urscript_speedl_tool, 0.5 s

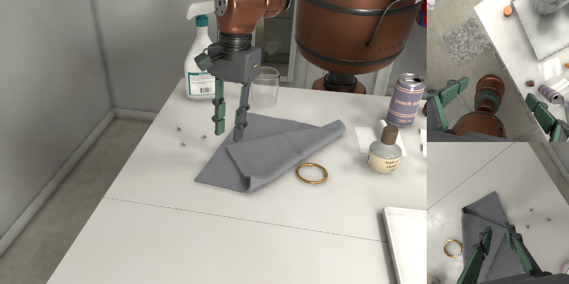R 24 489 739, -6 99 -9, -83 0 55, 34. L 749 299 1001, 0 100 0, -85 0 -52, 138. Camera 571, -1 58 81, 100 2 0

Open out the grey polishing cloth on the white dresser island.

speedl(in_tool([-0.031, 0.018, 0.068, -0.05, -0.01, 0.43]), a=5) # right
rq_move(195) # right
speedl(in_tool([0.000, 0.000, 0.000, 0.00, 0.00, 0.00]), a=5) # left
rq_move(0) # left
